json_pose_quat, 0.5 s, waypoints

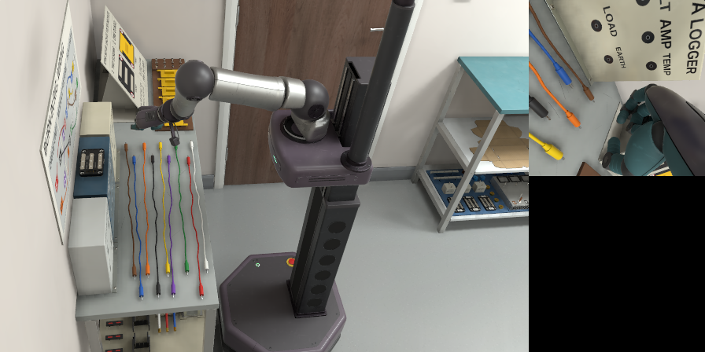R 521 -295 95, 0 -62 -79, 100 0 0, 10, tips 17 29 107, 18 65 108, 7 44 75, -10 40 66, -21 39 60. Base. Camera 494 1208 1295, -20 -70 -68, -98 17 11
{"arm": {"position": [0.521, -0.295, 0.095], "rotation": [0.229, 0.667, 0.670, -0.231], "gripper": 0.010, "thumb": [0.017, 0.029, 0.107], "index": [0.018, 0.065, 0.108], "middle": [0.007, 0.044, 0.075], "ring": [-0.010, 0.040, 0.066], "little": [-0.021, 0.039, 0.060]}, "base": [0.000, 0.000, 0.000]}

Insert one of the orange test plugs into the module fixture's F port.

{"arm": {"position": [0.535, -0.301, 0.025], "rotation": [0.231, 0.667, 0.670, -0.230], "thumb": [0.017, 0.029, 0.106], "middle": [0.006, 0.044, 0.074], "ring": [-0.010, 0.041, 0.066]}}
